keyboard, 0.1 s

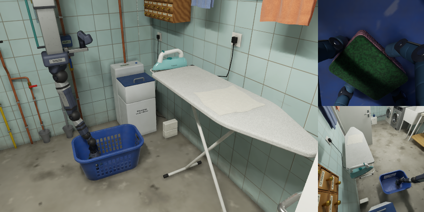R -596 1442 1605, 0 100 0, -36 0 93, 84, tips 0 -52 146, 37 0 146, 0 48 145, -37 0 146. Base. Camera 1466, -1 47 88, 100 2 0

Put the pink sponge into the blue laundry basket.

> x1 thumb 0 -3 0 index 4 0 0 middle 0 4 0 ring -4 0 0
